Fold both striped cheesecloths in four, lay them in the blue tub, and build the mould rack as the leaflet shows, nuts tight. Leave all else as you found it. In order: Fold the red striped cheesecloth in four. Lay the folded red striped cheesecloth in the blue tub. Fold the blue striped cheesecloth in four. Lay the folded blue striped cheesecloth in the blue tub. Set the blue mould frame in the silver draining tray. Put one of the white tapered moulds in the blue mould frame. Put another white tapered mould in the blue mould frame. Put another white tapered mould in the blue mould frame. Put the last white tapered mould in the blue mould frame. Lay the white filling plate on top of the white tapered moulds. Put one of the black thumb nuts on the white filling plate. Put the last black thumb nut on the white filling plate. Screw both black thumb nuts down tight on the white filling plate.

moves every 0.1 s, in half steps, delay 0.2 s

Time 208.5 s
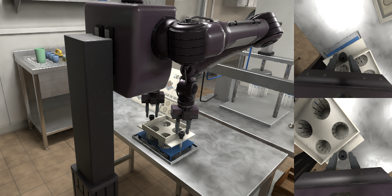C523 R544634468500600500599500517035e594518439 L512634506500600500598500517035e471541562

R501498498500392500500 L498498499500390500500e502494501
R496498498500392500500e502504494 L499498497500392500500e504494500
R498498499500390500500 L499498497500392500500
R499500497500390500500e502504494 L499500497500390500500e492512499
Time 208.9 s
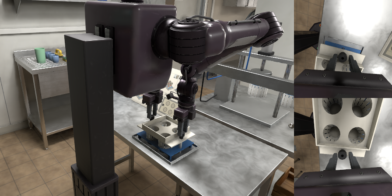C523 R545634468500600500554500584035e593517439 L512634506500600500554500584035e471540562

R498500499502390501500 L498500499500390500500
R499500497502400501500 L500498500501400498500
R501498498501438498500 L498500499500438500500
R499498497501478498500 L498500499500478500500
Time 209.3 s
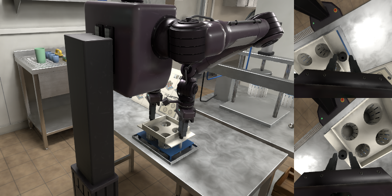C523 R544635468499600501475499597035e594518439 L512634506500600500474500597035e470542562

R496498498500496500500
R499500497500500500487 L500498496500500500486
R501500498500502500500
hold
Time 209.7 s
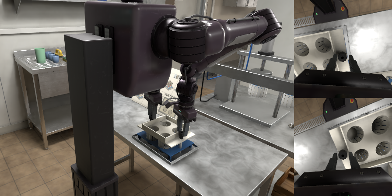C523 R544634468500600501457499590035e592515440 L512635507500600500457500590035e469543561

hold
hold
hold
R498498499500508500500 L498500499502508501500
R498498499500546500500 L498500499502546501500e509488504
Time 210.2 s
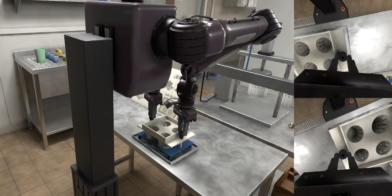C523 R545634468500600501458499591027e593515440 L512634506500600500457500590025e469544561

R499498497500586500500 L498500499500588500500
R498498499500604500500 L498500499500606500500
R498498499500608500500 L498500499500608500500e513482501
R497498501501610503500 L497500501500608500500
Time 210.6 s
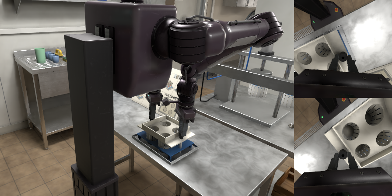C523 R545635468500600500490500600027e594518438 L512634506500600500490500600025e470542562

R497498501501610503500 L497500501501610498500
R497498501500610500500 L499500502503610499500
R498498504500610500500 L499500502502608501500e517482501
R498498504500608500500 L499500502500608500500
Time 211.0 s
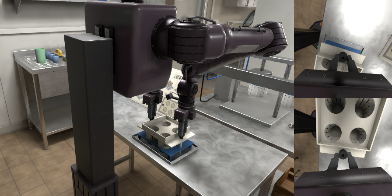C523 R544635468500600500567500574027e596525433 L512635506500600500567500574025e472538562

R500498504502608501500 L499500502501610498500e514478497
R500498504502610501500 L499500502501610498500
R502498505500610500500 L499500502500610500500
R502498505500608500500e501520487 L499500502500608500500
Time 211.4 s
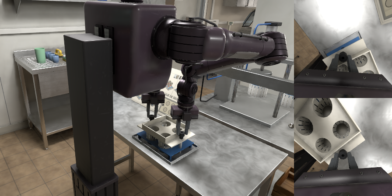C523 R544635468500600500600500501027e597532430 L511635506500600500600500500025e475534562

R503498503503610499500 L499500502501608498500
R503498503501610498500 L499500502501608498500e515476495
R503498503501608498500 L499500502500610500500
R504498502501610498500e502504496 L502500501500610500500
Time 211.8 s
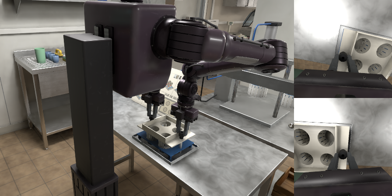C523 R544635468499600500567501426027e598537426 L511635506500600500568500426025e477531561

R504500502501610498500e504492502 L502500501500608500500
R504500500500608500500 L500500500500608500500
R503500499500610500500e502494501 L500500500500610500500e500498500
R503500497498610499500 L500500500500610500500
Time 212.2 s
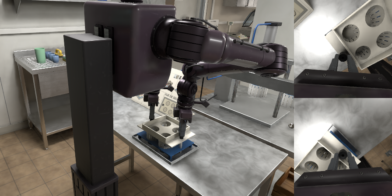C523 R544635468499600500491500400027e598539425 L511635506500600500491500400025e481526560

R503500497498608499500e501502498 L500500500500608500500e498498499
R503500497498608499500e500492504 L500500500500608500500e500502500
R502500496498608499500 L500500500500608500500e500498500
R502500496500610500500e500504496 L500500500500610500500e497504501
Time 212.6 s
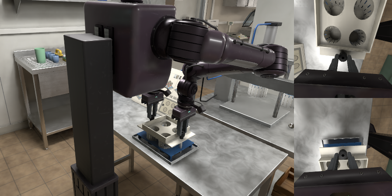C523 R544635469499600501420500440027e598540425 L511635506500600500420500440025e482525560

R502498496500602500500e502492501 L500500500500602500500
R500498496498562499500 L500500500500562500500
L500498500503522499500
R500498496500504500500
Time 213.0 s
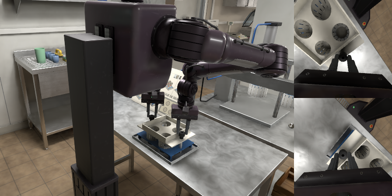C523 R544635469500600501401500517027e598539425 L512635506500600500401500516025e482524560

hold
hold
R498498495500498500514 L500498500500498500514
R498498495500498500508 L498498499500498500510
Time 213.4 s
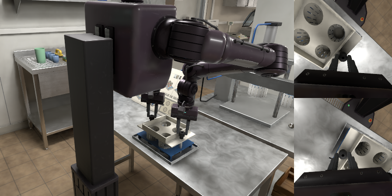C523 R545635469500600501404500526027e598539425 L512635506500600500403500526025e482524560

hold
hold
R499500497
L501500498
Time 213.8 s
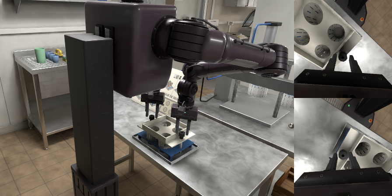C523 R544635468500600501403500526041e598539425 L512635506500600500403500525039e482524560

R498500499500492500500 L501500498500492500500
R498498499500454500500e501484507 L499500497500454500500
R499498497500412500500 L499498497500414500500
R497496497500394500500 L496498498500396500500
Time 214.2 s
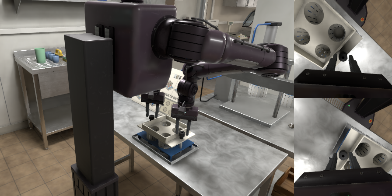C523 R544635468500600501403500524035e598539425 L512635506500600500403500523035e482524560

R497498497500392500500e498474514 L498498499500390500500
R498498499501392498500 L498498499500390500500
R498498499501390498500 L499500497502392501500
R499498497500390500500e496472516 L499500497502392501500
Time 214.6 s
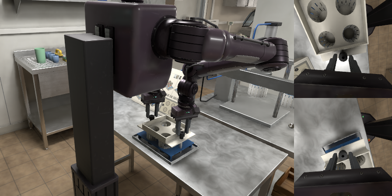C523 R544635468499600501412500452035e598534428 L512635506500600500413500452035e478529561

R501500498500392500500 L499498497501392498500
R501500498501392498500 L499498497501390498500
R498498499501390498500e492472518 L499500497500390500500e491516501
R496498498500390500500 L498500499500392500500
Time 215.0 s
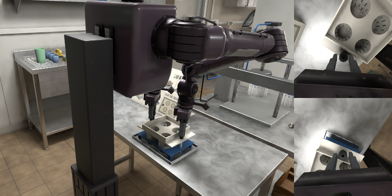C523 R545635468500600500477500403035e597528431 L512635506500600500477500403035e475533562

R499498497500392500500 L498498499500392500500
R499498497500392500500e491470518 L497498497500390500500
R499500497500392500500 L499500497502392501500
R499500497500390500500e495488507 L499500497502392501500e496514498
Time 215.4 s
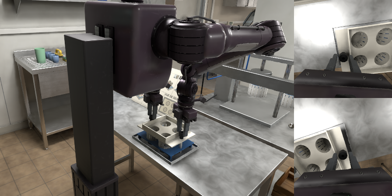C523 R544634468500600500556500417035e595522435 L512635506500600500556500417035e472537562

R498498499502390501500 L499500497500390500500
R499498497502392501500e502502496 L501498498501390498500e502494501
R499498497501392498500 L498498499500392500500e506488500
R499500497501392498500e500506500 L499498497500392500500
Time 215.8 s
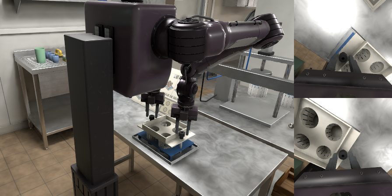C523 R544634468500600500599500486035e594518438 L512635506500600500599500486035e470541562

R498500499500390500500 L499500497500390500500e503500499
R498500499500390500500e501500498 L499500497500392500500e504494500
R500498500500390500500e501500498 L499498497500392500500
R499498497500392500500e502504494 L499498497500390500500e498504499
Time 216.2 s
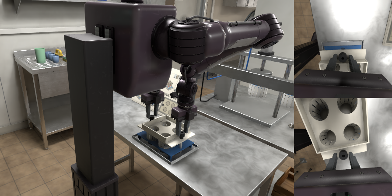C523 R544635468500600500577500564035e594518439 L511635506500600500577500564035e471540562

R499498497501392498500e501500498 L499498497500390500500e504494500
R499500497500392500500 L499500497500392500500
R499500497500398500500 L499500497500400500500e496508498
R498500499500436500500 L498498499500438500500
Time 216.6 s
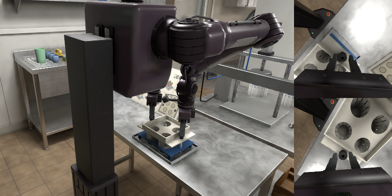C523 R544634468500600501504499600035e594518438 L512635506500600500504500600035e471540562

R499500497500478500500 L498498499500478500500
hold
R499498497500500500487 L501500498500500500486
R499498497
